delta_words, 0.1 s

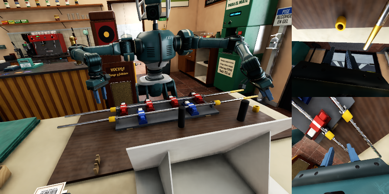R -264 303 652, 0 100 -1, -38 -1 -92, 41. L 613 342 636, 56 82 -9, 15 1 99, 37. Base. Camera 438, -3 43 90, 100 7 0

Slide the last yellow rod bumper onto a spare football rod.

R right 0 L left 10 down 8 near 2 tipnear 3 ccw 2 tipleft 7 close 3 B500500500
